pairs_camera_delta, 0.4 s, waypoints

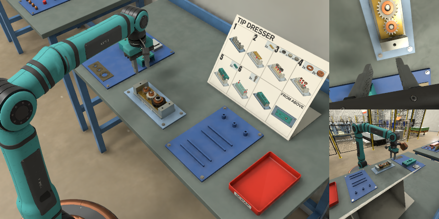R -93 -171 1429, 7 69 72, -79 48 -38, 45. Camera 1018, -7 -69 -72

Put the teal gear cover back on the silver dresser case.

position x=-37 y=-114 z=+113 rotation rx=+0.2 ry=-0.1 rz=+0.0
